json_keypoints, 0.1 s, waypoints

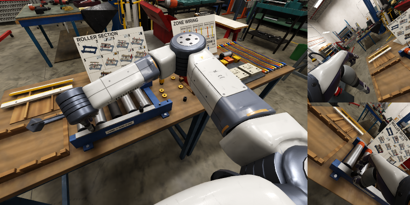R 496 52 118, 0 0 -100, 100 8 0, 32, tips 16 23 125, 24 70 126, 6 70 125, -10 40 66, -21 39 60. L 441 395 374, 42 0 -91, -91 0 -42, 96, tips 15 12 123, 21 -106 124, 4 -106 125, -13 -107 122, -28 -104 102. Base. Camera 122 -36 547, 61 -31 -72, -45 -89 0
{"right": {"points": [495.6, 52.5, 238.3, 469.7, 50.3, 118.3, 521.4, 54.7, 118.3], "thumb": [15.5, 23.4, 124.8], "index": [24.1, 70.2, 125.8], "middle": [6.5, 70.3, 125.5], "ring": [-9.9, 39.8, 66.5], "little": [-21.0, 38.8, 60.0]}, "left": {"points": [390.7, 395.5, 482.7, 388.8, 395.4, 349.5, 494.0, 395.3, 398.5], "thumb": [15.0, 12.0, 123.1], "index": [21.1, -105.7, 124.2], "middle": [4.0, -106.2, 125.3], "ring": [-12.6, -106.9, 121.5], "little": [-28.2, -104.4, 102.2]}, "base": [0.0, 0.0, 0.000]}

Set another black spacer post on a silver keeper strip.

{"right": {"points": [494.9, 48.5, 279.2, 469.0, 46.7, 159.2, 520.9, 50.9, 159.2], "thumb": [15.4, 23.5, 124.8], "index": [24.1, 70.2, 125.9], "middle": [6.5, 70.8, 125.4], "ring": [-10.0, 39.8, 66.6], "little": [-20.8, 38.8, 60.0]}, "left": {"points": [390.6, 394.6, 482.9, 388.4, 394.6, 349.6, 493.7, 394.4, 398.3]}, "base": [0.0, 0.1, 0.000]}
